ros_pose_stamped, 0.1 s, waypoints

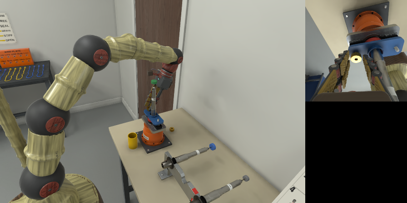R 556 162 1015, -40 12 -91, -29 -96 0, 34. Camera 130 -501 1506, 47 72 -51, 84 -54 2
pose: {position: {x: 0.5565, y: 0.1624, z: 1.0152}, orientation: {x: -0.967, y: 0.142, z: 0.210, w: 0.029}}
gripper: {position: 0.0340}

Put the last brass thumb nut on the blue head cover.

pose: {position: {x: 0.5575, y: 0.1766, z: 1.0551}, orientation: {x: -0.968, y: 0.139, z: 0.209, w: 0.029}}
